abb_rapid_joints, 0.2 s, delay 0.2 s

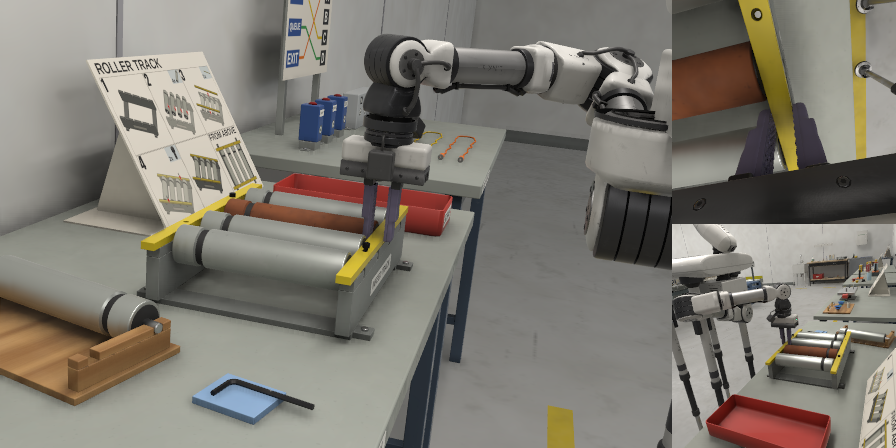R joints 91 107 -74 133 -67 90 -46, 548 -110 93, 0 0 -100, -100 -2 0, 17. Torso joints 529. Base. Camera 353 880 377, 24 -93 -27, -96 -27 9
MoveAbsJ [90.6,106.8,-73.6,133.1,-66.6,90.0,-46.0], vmax, fine, tool0;
g_MoveTo 17.5;
Set_torso [528.9];
Set_base [0.0,0.0,0.0];

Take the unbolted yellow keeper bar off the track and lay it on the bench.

MoveAbsJ [91.3,107.4,-71.4,132.9,-65.2,91.0,-46.4], vmax, fine, tool0;
g_MoveTo 0.0;
Set_base [0.1,0.0,0.0];
